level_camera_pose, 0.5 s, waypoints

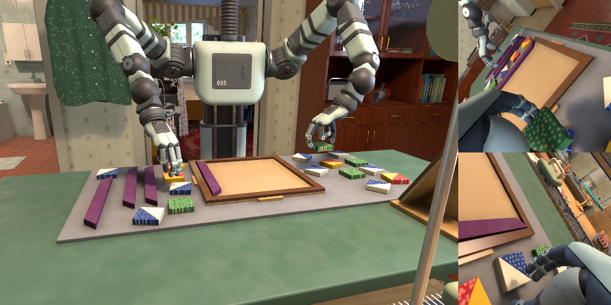R -141 239 678, 1 100 0, 57 -1 -82, 34, tips 13 16 105, 20 63 106, 5 63 105, -9 34 55. L 265 210 822, 0 100 0, 97 0 26, 45, tips 13 -9 105, 20 -67 105, 6 -67 105, -8 -36 47. Base. Camera 297, 0 28 96, 100 -1 0
R465560419501600500557499418034t500500500i500500500m500500500r500500500 L566553455500600500597500526045t500500500i500500500m500500500r500500500 B500500500

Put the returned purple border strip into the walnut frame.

R453560412501600499494499400035i500501500 L566553455500600500597500526030t501482498i499509499m500509498r500501501
